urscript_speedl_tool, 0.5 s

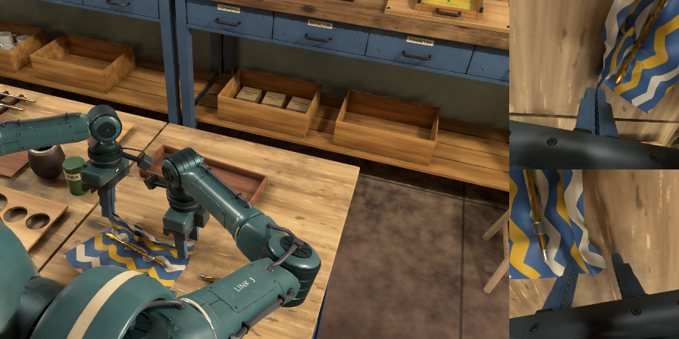R -110 793 716, 0 100 0, 33 0 94, 46. L -293 777 793, -6 98 -19, -31 -20 -93, 2. Base. Camera 816, 2 63 77, 100 -4 0

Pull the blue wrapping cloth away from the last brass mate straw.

speedl(in_tool([0.000, 0.000, 0.014, 0.00, 0.00, 0.00]), a=5) # right
rq_move(149) # right
speedl(in_tool([0.000, 0.000, 0.000, 0.00, 0.00, 0.00]), a=5) # left
rq_move(255) # left
set_base([0.000, 0.000, 0.000])
